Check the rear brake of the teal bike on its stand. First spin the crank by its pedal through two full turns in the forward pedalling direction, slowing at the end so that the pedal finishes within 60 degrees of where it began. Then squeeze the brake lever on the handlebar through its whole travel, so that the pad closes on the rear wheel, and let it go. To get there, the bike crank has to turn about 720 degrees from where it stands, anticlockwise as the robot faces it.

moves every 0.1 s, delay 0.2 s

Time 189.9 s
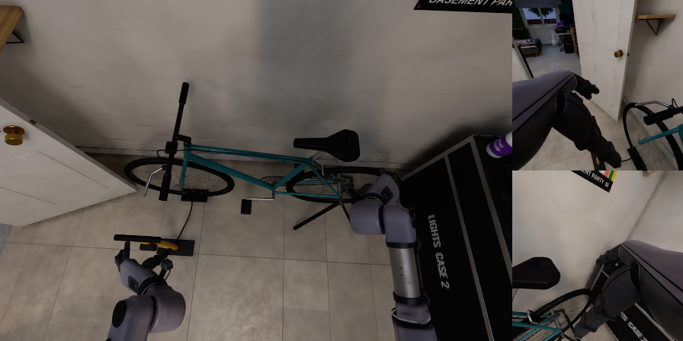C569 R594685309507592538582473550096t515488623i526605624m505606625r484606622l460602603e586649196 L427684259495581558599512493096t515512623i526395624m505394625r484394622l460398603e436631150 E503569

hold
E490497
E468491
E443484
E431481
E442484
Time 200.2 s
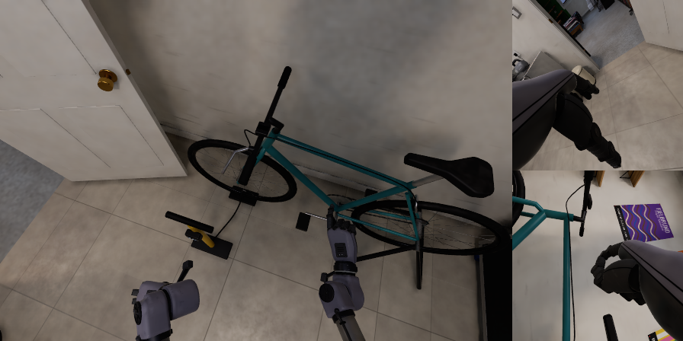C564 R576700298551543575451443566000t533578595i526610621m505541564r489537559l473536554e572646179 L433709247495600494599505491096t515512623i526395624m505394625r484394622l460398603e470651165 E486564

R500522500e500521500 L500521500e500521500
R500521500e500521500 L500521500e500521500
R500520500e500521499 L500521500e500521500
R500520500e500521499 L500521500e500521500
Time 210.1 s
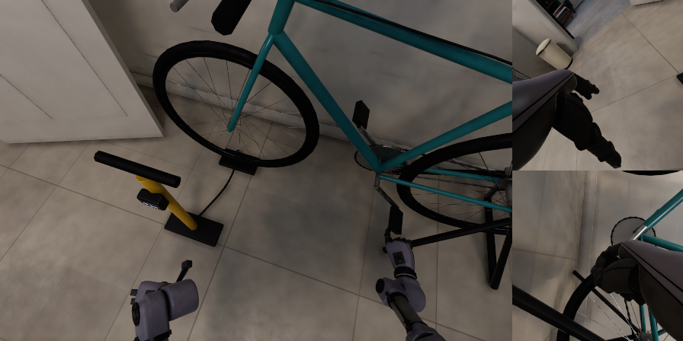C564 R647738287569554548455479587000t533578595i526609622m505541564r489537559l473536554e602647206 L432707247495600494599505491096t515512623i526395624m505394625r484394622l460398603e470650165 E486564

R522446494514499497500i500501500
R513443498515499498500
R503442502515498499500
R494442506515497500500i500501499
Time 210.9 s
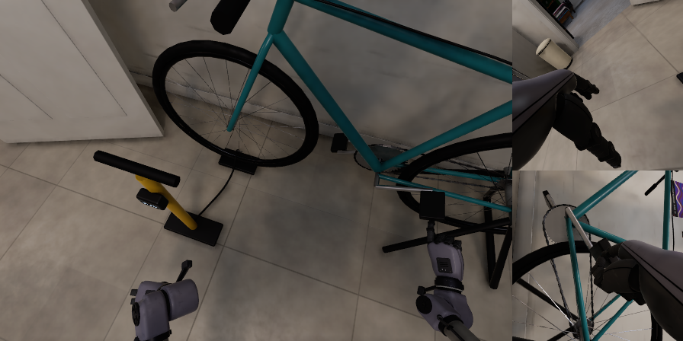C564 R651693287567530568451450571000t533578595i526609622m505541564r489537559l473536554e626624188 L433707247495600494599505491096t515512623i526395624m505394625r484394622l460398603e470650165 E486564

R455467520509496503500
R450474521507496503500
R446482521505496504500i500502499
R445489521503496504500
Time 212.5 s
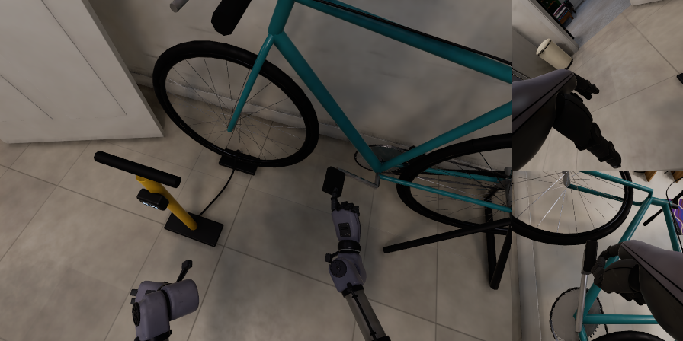C564 R581701313551544574451445567000t533578595i527611621m505541564r489537559l473536554e580650190 L432707247494600494599505491096t515512623i526395624m505394625r484394622l460398603e470650165 E486564

hold
hold
hold
R495516501496500500500
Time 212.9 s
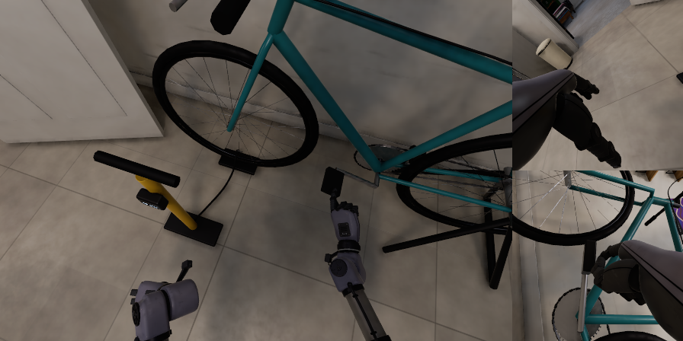C564 R581701313551545574451445567000t533578595i526610621m505541564r489537559l473536554e580650190 L433707247495600494599505491096t515512623i526395624m505394625r484394622l460398603e470650165 E486564

R492533501492500500500
R493550501487500500500
R498559499485501500500i500499501
R509561495484502499500
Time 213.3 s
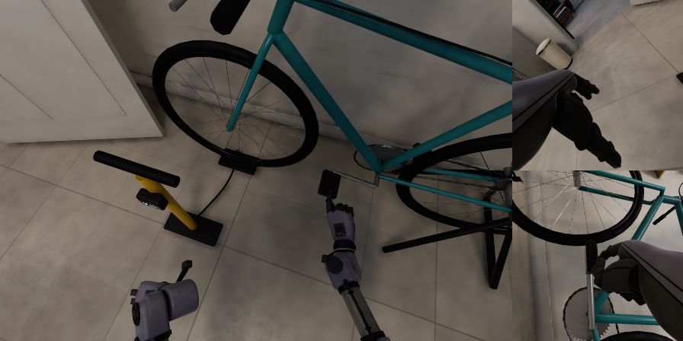C564 R579713313551552569451452572000t533578595i527611621m505541564r489537559l473536554e577652195 L433707247494600494599505491096t515512623i526395624m505394625r484394622l460398603e470650165 E486564

R520560491484502498500
R532555488485502497500
R539548485487502496500
R547541482489503496500
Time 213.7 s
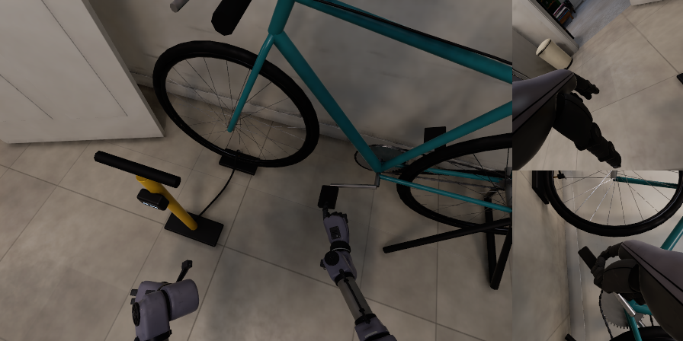C564 R586737310554564556452469582000t533578595i527611621m505541564r489537559l473536554e578654206 L433707247494600494599505491096t515512623i526395624m505394625r484394622l460398603e470650165 E486564

R551532481492503496500
R558523479494504495500
R561514478496503494500
R561503478499503494500
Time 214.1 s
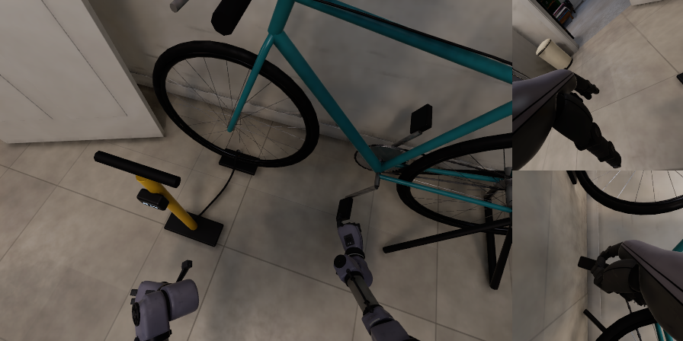C564 R607751301560566545454482587000t533578595i527611621m505541564r489537559l473536554e583654214 L432707247494600494599505491096t515512623i526395624m505394625r484394622l460398603e470650165 E486564

R561495477501503494500i500498501
R558485478503502495500i500497501
R556477479506502495500
R553467481509502495500i500498500
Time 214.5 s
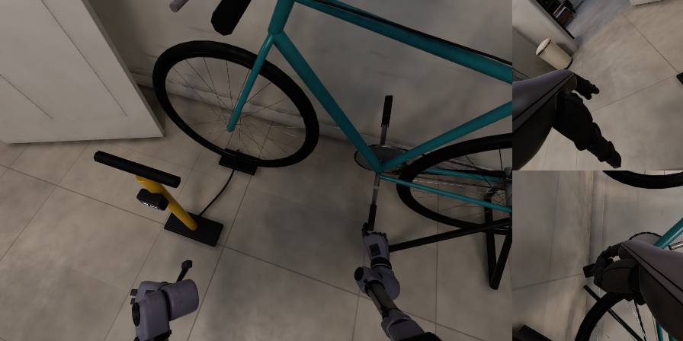C564 R631749292566561544455485588000t533578595i527611621m505541564r489537559l473536554e592651214 L432707247495600494599505491096t515512623i526395624m505394625r484394622l460398603e470650165 E486564

R548459482510501495500
R540452486512500496500
R532446489514499497500
R521441494516499498500i500499500
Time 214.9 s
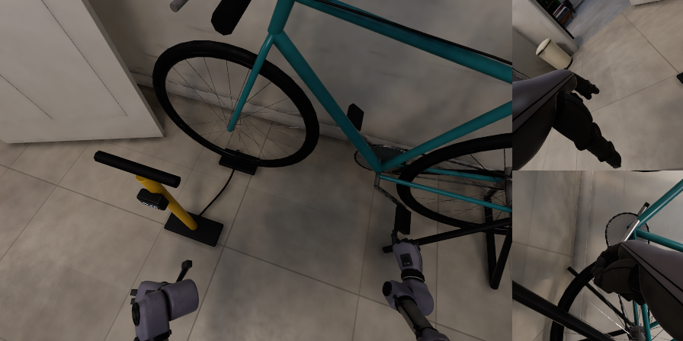C564 R651733285570551551455476586000t533578595i526609621m505541564r489537559l473536554e606644202 L432707247495600494599505491096t515512623i526395624m505394625r484394622l460398603e470650165 E486564

R511438499516498498500
R499437504516498499500i500501500
R489438509516497500500
R477442513516496501500
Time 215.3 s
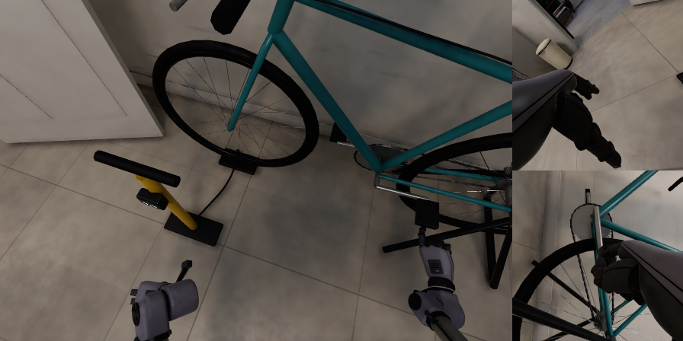C564 R657707284569537562452459578000t533578595i526608622m505541564r489537559l473536554e620631191 L433707247495600494599505491096t515512623i526395624m505394625r484394622l460398603e470650165 E486564

R467447516515496502500
R458455519512496502500
R452463521510496503500i500502500
R446471523508495504500
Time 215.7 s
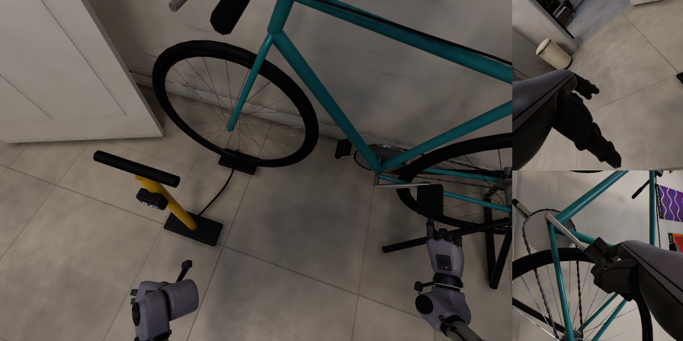C564 R644685290565526571450444566000t533578595i526608622m505541564r489537559l473536554e627621187 L433707247495600494599505491096t515512623i526395624m505394625r484394622l460398603e470650165 E486564

R442479523506495504500i500502499
R440489523503495504500i500503499
R439498523500496504500
R440508522498496504500i500502499
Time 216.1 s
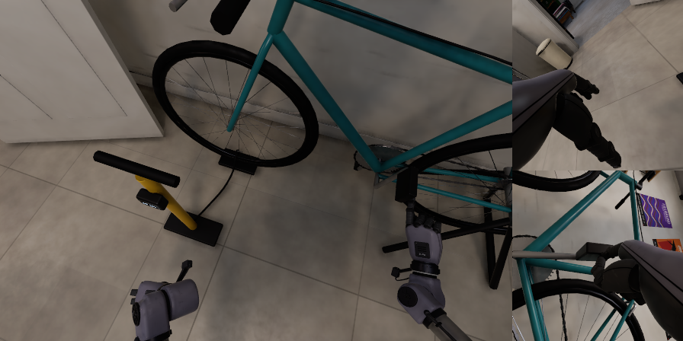C564 R621676300559523577449436558000t533578595i526609622m505541564r489537559l473536554e620628185 L433707247495600494599505491096t515512623i526395624m505394625r484394622l460398603e470650165 E486564

R441517521496496504500i500503498
R444527519493496504500
R448535516491496504500i500501499
R457540513490497503500
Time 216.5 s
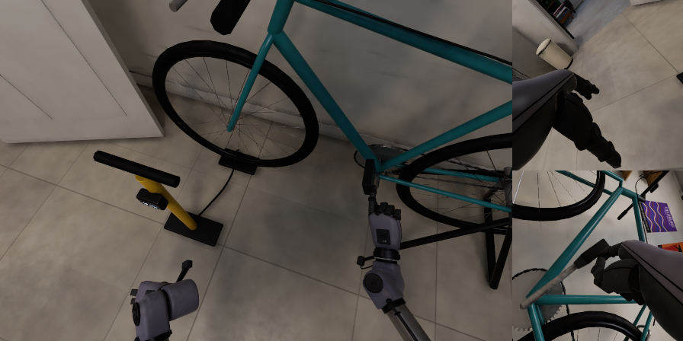C564 R597682308555530578450437559000t533578595i527612620m505541564r489537559l473536554e597642185 L433707247494600494599505491096t515512623i526395624m505394625r484394622l460398603e470650165 E486564

R465543510489498503500i500499501
R475541507489498502500i500499501
R482539504489498502500i500498501
R489534502491499501500
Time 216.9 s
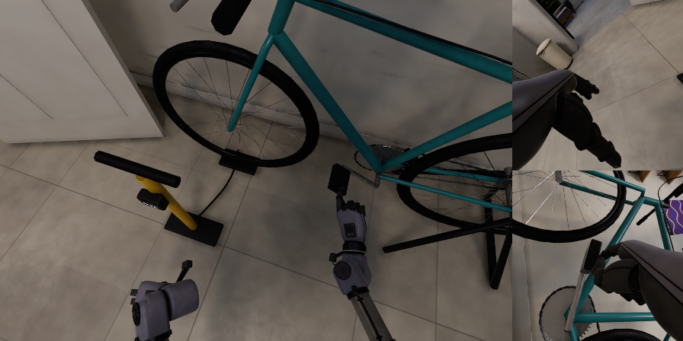C564 R582700313551543574451444567000t533578595i527612621m505541564r489537559l473536554e581650190 L432707247494600494599505491096t515512623i526395624m505394625r484394622l460398603e470650165 E486564

R494529501492500501500
R497522500494500500500
R498515498496500500500
R496506488
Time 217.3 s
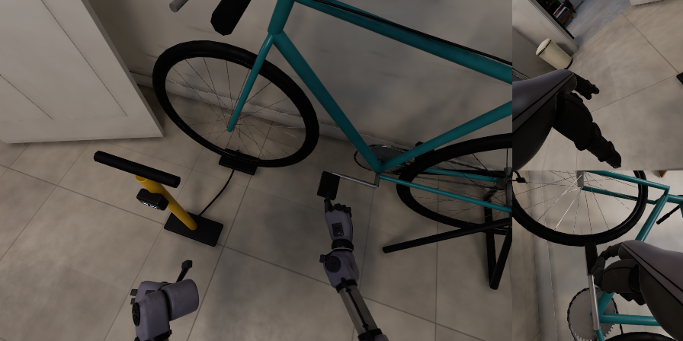C564 R578712313551551569451451572000t533578595i526611621m505541564r489537559l473536554e577652195 L433707247494600494599505491096t515512623i526395624m505394625r484394622l460398603e470650165 E486564

R492499476500500500500
R488492462502500500500
R487489459
R491492472502500500500
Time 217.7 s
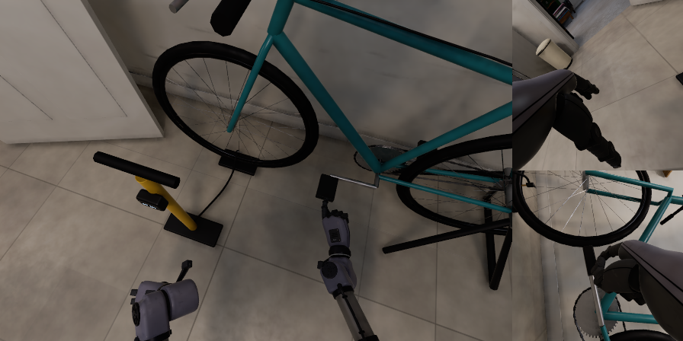C564 R575712305551552569451451572000t533578595i526610621m505541564r489537559l473536554e573650187 L433707248495600494599505491096t515512623i526395624m505394625r484394622l460398603e470650165 E486564

hold
hold
hold
hold
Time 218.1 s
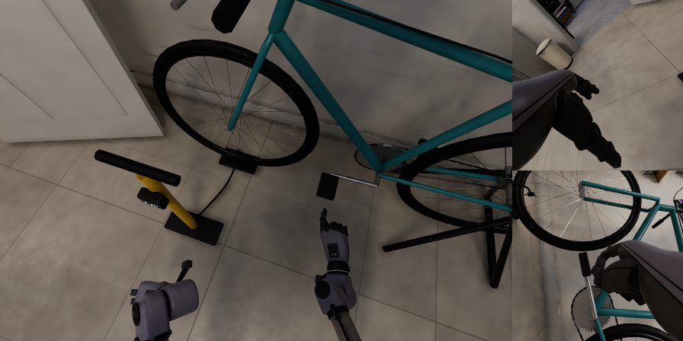C564 R573710298551550570451450571000t533578595i526610621m505541564r489537559l473536554e569647181 L433707247495600494599505491096t515512623i526395624m505394625r484394622l460398603e470650165 E486564

hold
R499501497
R500501498
hold
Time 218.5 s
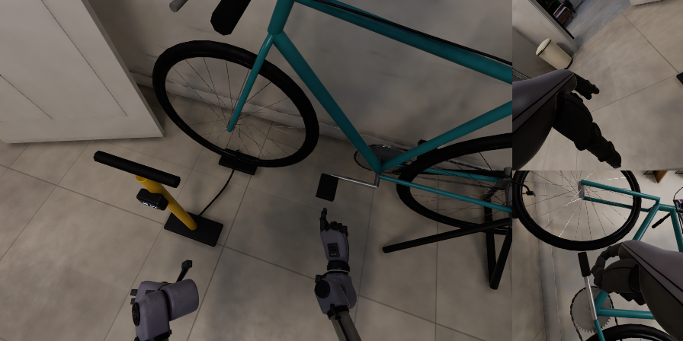C564 R573710298551550570451450571000t533578595i526610621m505541564r489537559l473536554e569647181 L432707247494600494599505491096t515512623i526395624m505394625r484394622l460398603e470650165 E486564

hold
hold
hold
hold
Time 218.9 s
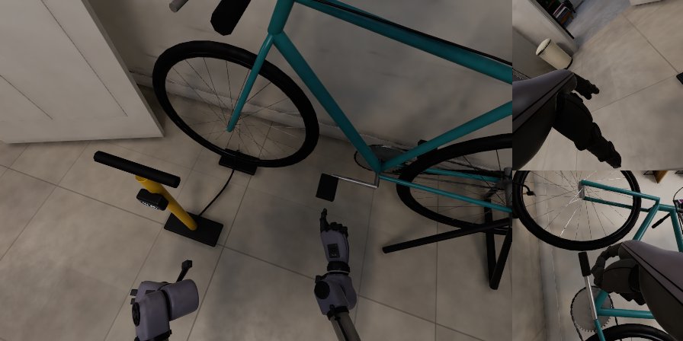C564 R573710297551550570451450571000t533578595i526610621m505541564r489537559l473536554e569647181 L433707247495600494599505491096t515512623i526395624m505394625r484394622l460398603e470650165 E486564

hold
R500500500
B499500498
B491500490
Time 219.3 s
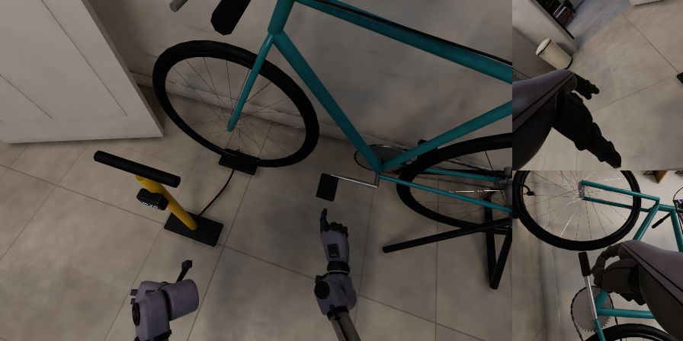C564 R573710297551550570451450571000t533578595i526610621m505541564r489537559l473536554e569647181 L433707247495600494599505491096t515512623i526395624m505394625r484394622l460398603e470650165 E486564

B478499476
B464500461
B452500447
B444501438
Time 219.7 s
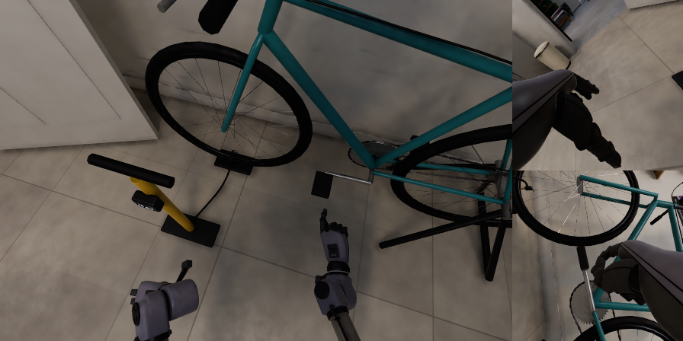C564 R573710298551550570451449571000t533578595i526610621m505541564r489537559l473536554e570648180 L432707249494600495599505491096t515512623i526395624m505394625r484394622l460398603e470651164 E486564

B436502430
B433503426
B434502426
B438502430
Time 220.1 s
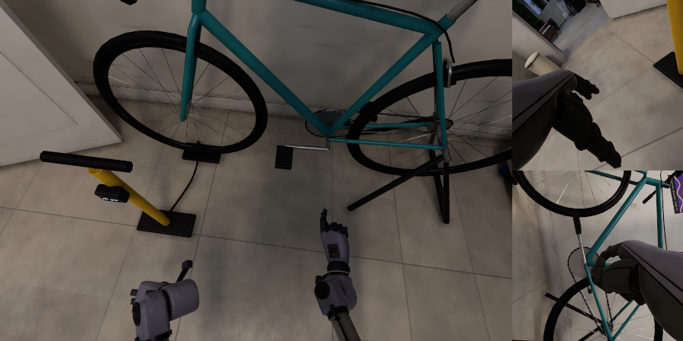C564 R573710298550550570451450571000t533578595i526610621m505541564r489537559l473536554e569647181 L433707248494600494599505491096t515512623i526395624m505394625r484394622l460398603e470650165 E486564

B445501439
B454501449
B466500462
B481500478
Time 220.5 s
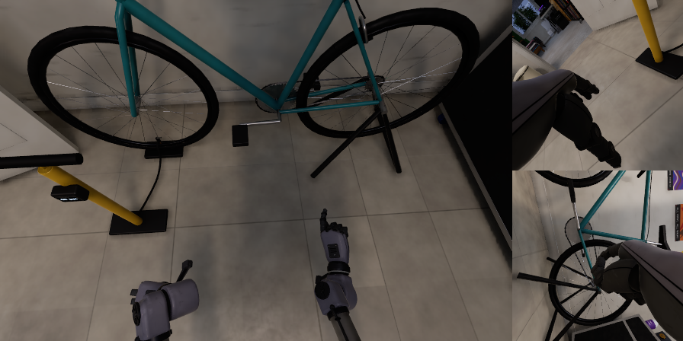C564 R574710297550551570451450571000t533578595i526610621m505541564r489537559l473536554e569647182 L433707247494600494599505491096t515512623i526395624m505394625r484394622l460398603e470650166 E486564

hold
hold
hold
hold
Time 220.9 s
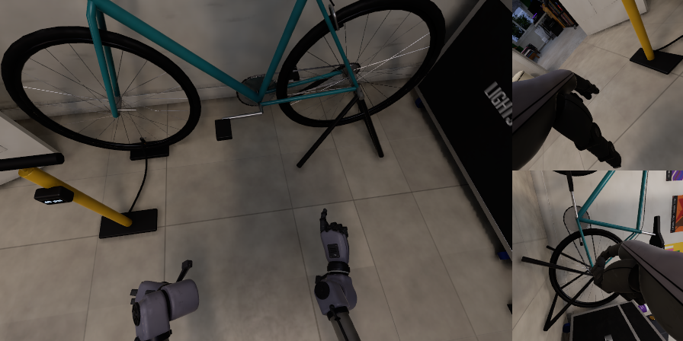C564 R573710297550550570451450571000t533578595i526610621m505541564r489537559l473536554e569647181 L433707247494600494599505491096t515512623i526395624m505394625r484394622l460398603e470650165 E486564

hold
hold
hold
hold
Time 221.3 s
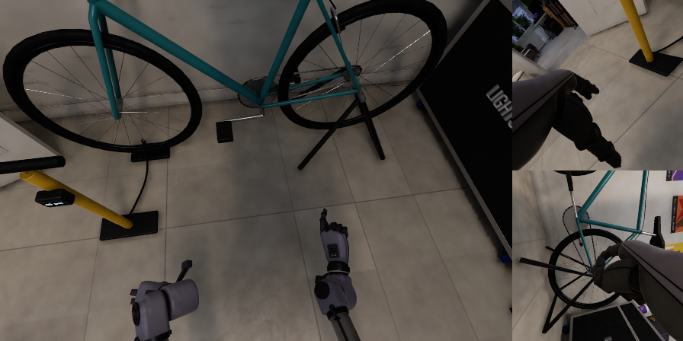C564 R573710297551550570451450571000t533578595i526610621m505541564r489537559l473536554e569647181 L433707247495600494599505491096t515512623i526395624m505394625r484394622l460398603e470650165 E486564

hold
hold
hold
E503498
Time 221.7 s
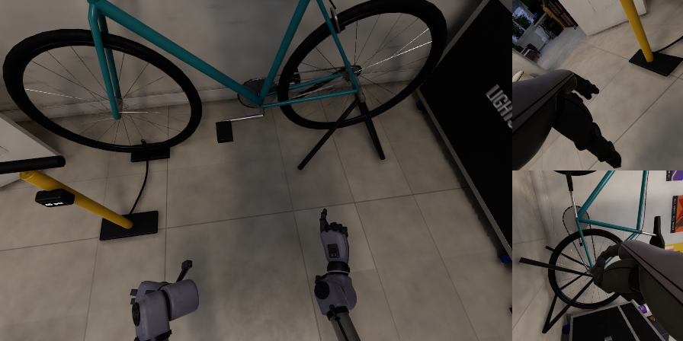C564 R573710297551550570451450571000t533578595i526610621m505541564r489537559l473536554e569647181 L432707248494600494599505491096t515512623i526395624m505394625r484394622l460398603e470650165 E486564

E520489
E550472
E585453
E612439
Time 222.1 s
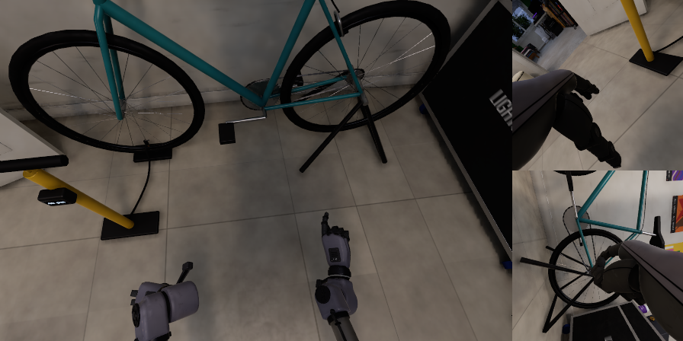C562 R577711292555550567456450574000t533578595i526610621m505541564r489537559l473536554e566648176 L434708251494600495599505484096t515512623i526395624m505394625r484394622l460398603e466651167 E490562

E621434
E611439
E583454
hold
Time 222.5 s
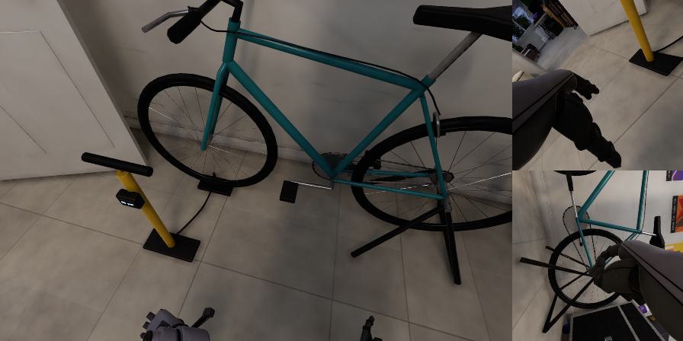C548 R596716250579550535494450586000t533578595i526610621m505541564r489537559l473536554e534653152 L450713278492600498581505442096t515512623i526395624m505394625r484394622l460398603e440656188 E516547

hold
hold
hold
hold
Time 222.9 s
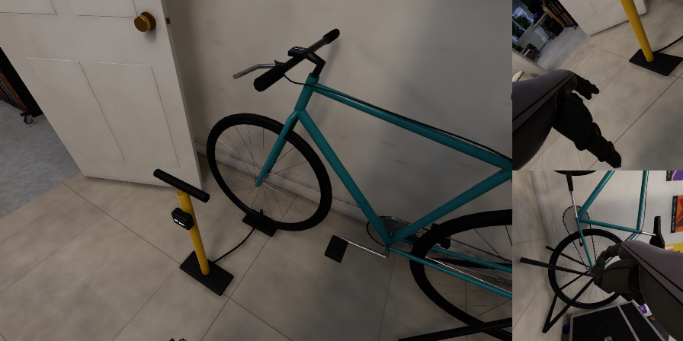C542 R598718234584550522508450586000t533578595i526610621m505541564r489537559l473536554e521655147 L458715285492600499571505429096t515512623i526395624m505394625r484394622l460398603e434658198 E526542

hold
hold
hold
Lt500502499i500496498m500499499
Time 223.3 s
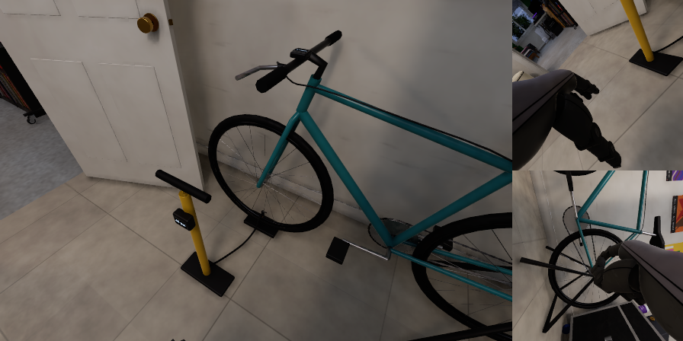C542 R598718234584550521508450586000t533578595i526610621m505541564r489537559l473536554e521655147 L458715285492600499570505429096t515512623i526395624m505394625r484394622l460398603e434658198 E526542

Lt500510496i501489495m500492496r500496498l500499499
Lt500519490i502481488m500488492r499489494l499493496
Lt500521486i503476482m500481486r498481487l497485488
Lt500515489i502482484m500481485r498481485l495478481
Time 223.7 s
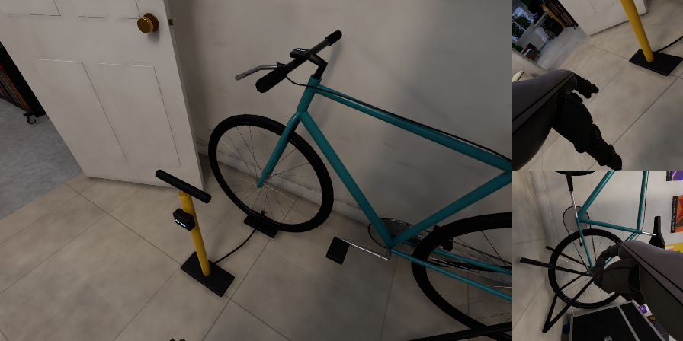C542 R598718234584550521508450586000t533578595i526610621m505541564r489537559l473536554e521655147 L458715285492600499570505429096t515522619i527385620m505387621r483389619l460398603e434658198 E526542

Lt500508493i501490490l496484484
Lt500504496m500492493r499493494l498491490
Lm500497497r499495496
Ll499497496
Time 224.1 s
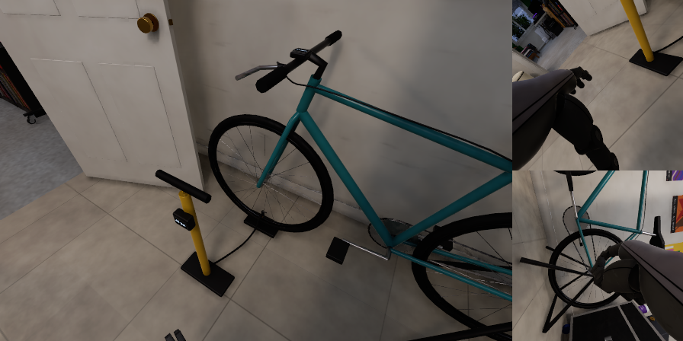C542 R598718234584550521508450586000t533578595i526610621m505541564r489537559l473536554e521655147 L458715285492600499570505429096t515537608i529368605m505368606r481370605l456379587e434658198 E526542

Lr500498498l499497496
Ll499497496
Ll499497496
hold
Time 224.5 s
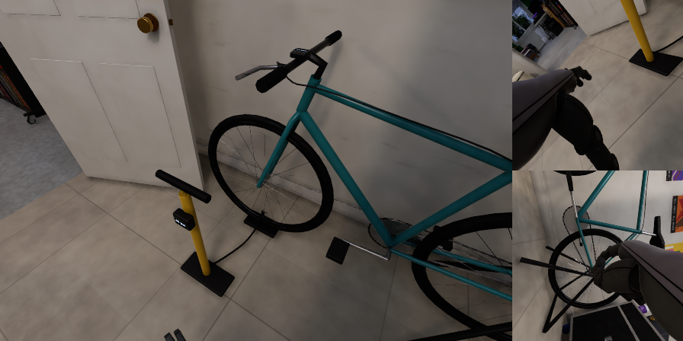C542 R598718234584550521508450586000t533578595i526610621m505541564r489537559l473536554e521655147 L458715285492600499570505429096t515538606i529368605m505367605r481367602l456377585e434658198 E526542

hold
hold
hold
hold
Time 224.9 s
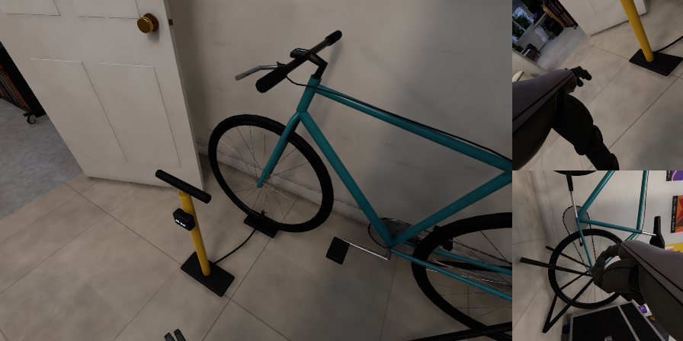C542 R598718234584550521508450586000t533578595i526610621m505541564r489537559l473536554e521655147 L458715285492600499570505429096t515538606i529368605m505367605r481367602l455375582e434658198 E526542

hold
hold
hold
hold
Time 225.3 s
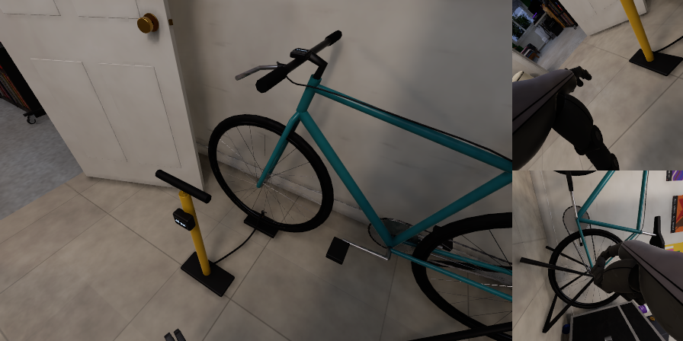C542 R598718234584550521508450586000t533578595i526610621m505541564r489537559l473536554e521655147 L458715285492600499570505429096t515538606i529368605m505367605r481367602l455375582e434658198 E526542

hold
hold
hold
hold
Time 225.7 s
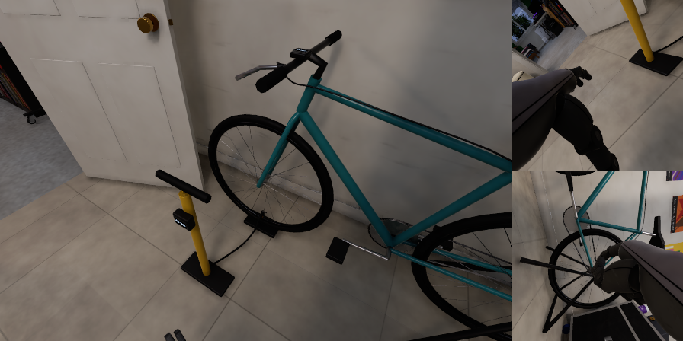C542 R598718234584550521508450586000t533578595i526610621m505541564r489537559l473536554e521655147 L458715285492600499570505429096t515538606i529368605m505367605r481367602l455375582e434658198 E526542

hold
hold
hold
hold
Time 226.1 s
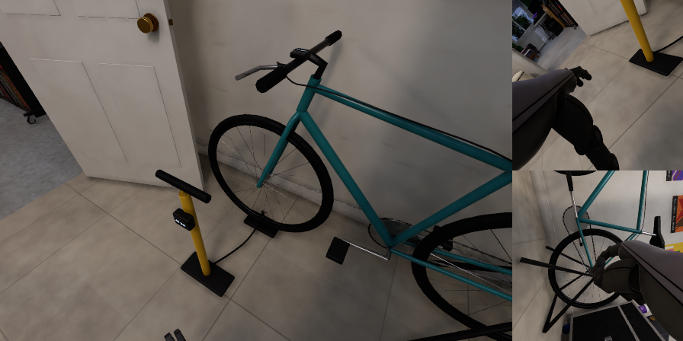C542 R598718234584550521508450586000t533578595i526610621m505541564r489537559l473536554e521655147 L458715285492600499570505429096t515538606i529368605m505367605r481367602l455375582e434658198 E526542

hold
hold
hold
hold
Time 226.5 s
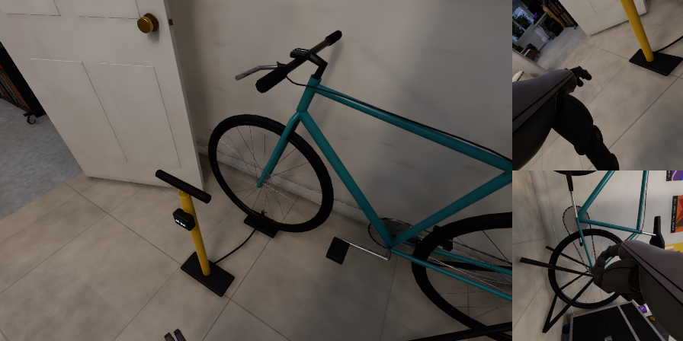C542 R598718234584550521508450586000t533578595i526610621m505541564r489537559l473536554e521655147 L458715285492600499570505429096t515538607i529368605m505367605r481367602l455375582e434658198 E526542

hold
L503488507501500499500t500500501i500502502m500501502r500502502l500502502
L506475514503500498500t500496503i499506505m500505505r501505505l501504506
L509462522505500497500t500493505i499509507m500508507r501508507l502507508
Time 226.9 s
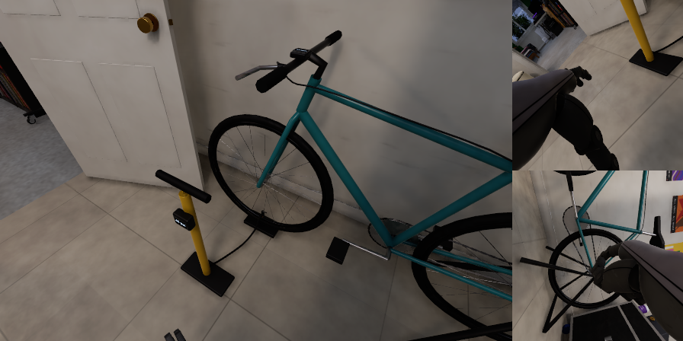C542 R598718234584550521508450586000t533578595i526610621m505541564r489537559l473536554e521655147 L459713286493600500570505429096t515538607i529368605m505367605r481367602l455375582e434658199 E526542

L510455527506500497500t500492508i499506505m500508507r501505505l502507508
L510451529507501497500t500496503i499504504r501505504l501503503
L510450529507501498500t500498503i500503504m500504504r500505504l501502503
L509450528507500499500t500497502i500501500m500501500
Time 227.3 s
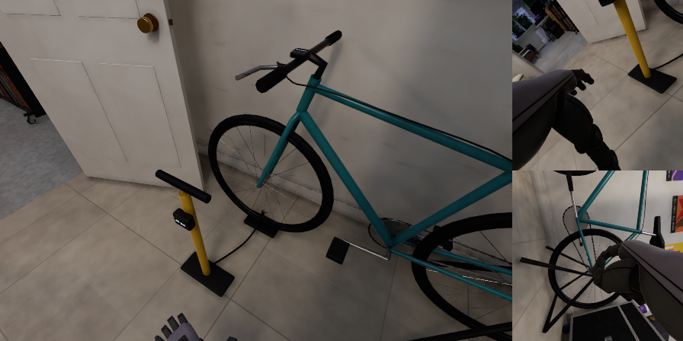C542 R598718234584550521508450586000t533578595i526610621m505541564r489537559l473536554e521655147 L463696296497600508570508429096t515530614i528376612m505375613r482375609l457383591e437660205 E526542

L509450527508500499500t500489507i500504502m500503501
L509451527508500499500t500498501m500501501
L508450527508500499500t500495502i500505503m500503501
L507449526508499499500t500502498i499505504m500505504r501505504l501505504
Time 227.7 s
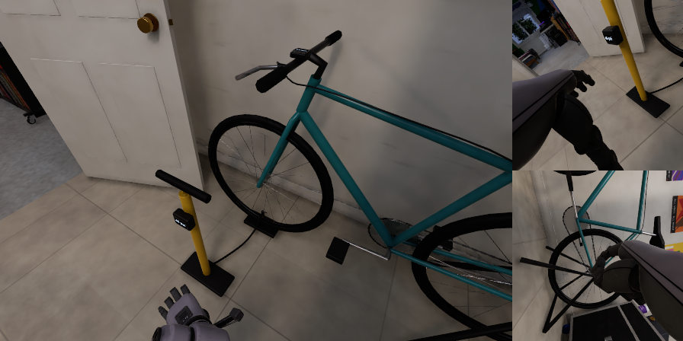C542 R599718234584550521508450586000t533578595i526610621m505541564r489537559l473536554e521655147 L467675308499598519570514430096t515523618i528380614m505378615r482379612l457384593e443662216 E526542

L506448526508499499500t500502499i500500501m500502502r500501501l500502501
L507448525508498499500t500505498i500497499m500498500r500499499l500499499
L506450524508498499500m500497498
L507449524507498499500i500498498
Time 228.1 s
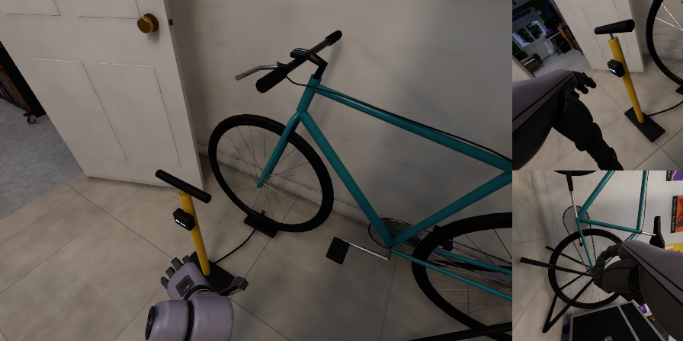C542 R598718234584550521508450586000t533578595i526610621m505541564r489537559l473536554e521655147 L469654319500596529572520433096t515526617i527381616m505381617r483380614l458386594e452662231 E526542

L507449524507498499500
L508448524507498498500
L509448524507498498500
L510449524506498498500
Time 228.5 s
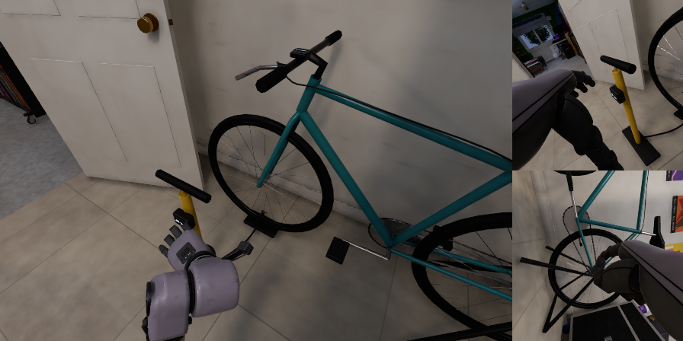C542 R598718234584550521508450586000t533578595i526610621m505541564r489537559l473536554e521655147 L472632329501592539574525438096t515526617i528380615m505379616r482379612l457384593e462657248 E526542

L511449523506498497500
L512449524506499497500
L513450523505499498500
L513450523504499498500
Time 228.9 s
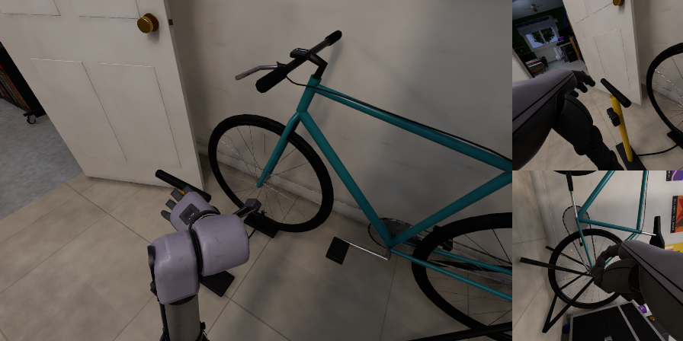C542 R599718234584550521508450586000t533578595i526610621m505541564r489537559l473536554e521655147 L477611340504589546577527442096t515526617i528380614m505379616r482379612l457384593e472646266 E526542

L515450523504499498500
L515449524504499498500
L516449524504500498500
L516450525504500498500
